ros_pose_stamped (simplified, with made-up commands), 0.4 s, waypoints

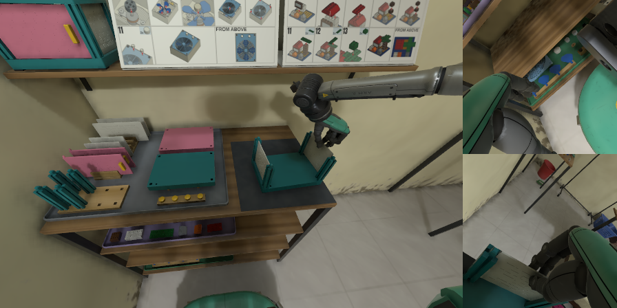R 519 -359 937, -4 -9 -99, 1 -100 9, 0, tips 15 39 124, 24 52 125, 6 54 125, -11 43 56, -22 42 51. L 68 248 468, 4 6 -100, -99 10 -3, 96, tips 15 12 123, 21 -106 124, 4 -106 125, -13 -107 122, -28 -104 102. Base. Head -6 36. Camera 150 -10 1279, 71 -9 -70, -10 -99 2
right_pose: {position: {x: 0.5189, y: -0.3591, z: 0.9367}, orientation: {x: 0.999, y: 0.005, z: -0.022, w: 0.047}}
right_gripper: {position: 0.0000}
right_thumb: {thumb_x: 0.0147, thumb_y: 0.0388, thumb_z: 0.1242}
right_index: {index_x: 0.0241, index_y: 0.0522, index_z: 0.1249}
right_middle: {middle_x: 0.0057, middle_y: 0.0537, middle_z: 0.1251}
right_ring: {ring_x: -0.0105, ring_y: 0.0429, ring_z: 0.0557}
right_little: {little_x: -0.0219, little_y: 0.0418, little_z: 0.0508}
left_pose: {position: {x: 0.0683, y: 0.2485, z: 0.4682}, orientation: {x: -0.671, y: 0.741, z: 0.011, w: 0.034}}
left_gripper: {position: 0.0960}
left_thumb: {thumb_x: 0.0150, thumb_y: 0.0120, thumb_z: 0.1231}
left_index: {index_x: 0.0211, index_y: -0.1057, index_z: 0.1242}
left_middle: {middle_x: 0.0040, middle_y: -0.1062, middle_z: 0.1253}
left_ring: {ring_x: -0.0125, ring_y: -0.1069, ring_z: 0.1216}
left_little: {little_x: -0.0282, little_y: -0.1044, little_z: 0.1022}
base: {forward: 0.0000, left: 0.0000, turn_left: 0.000}
head: {pan: -0.106, tilt: 0.629}

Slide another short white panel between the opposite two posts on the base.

right_pose: {position: {x: 0.5188, y: -0.3591, z: 0.9256}, orientation: {x: 0.999, y: 0.005, z: -0.021, w: 0.048}}
right_gripper: {position: 0.0005}
right_thumb: {thumb_x: 0.0178, thumb_y: 0.0526, thumb_z: 0.1193}
right_index: {index_x: 0.0222, index_y: 0.0452, index_z: 0.1219}
right_middle: {middle_x: 0.0058, middle_y: 0.0477, middle_z: 0.1221}
right_ring: {ring_x: -0.0107, ring_y: 0.0432, ring_z: 0.0553}
right_little: {little_x: -0.0215, little_y: 0.0418, little_z: 0.0509}
left_pose: {position: {x: 0.0684, y: 0.2486, z: 0.4682}, orientation: {x: -0.671, y: 0.741, z: 0.011, w: 0.035}}
left_index: {index_x: 0.0211, index_y: -0.1056, index_z: 0.1242}
left_middle: {middle_x: 0.0039, middle_y: -0.1062, middle_z: 0.1253}
base: {forward: -0.0001, left: -0.0002, turn_left: 0.000}
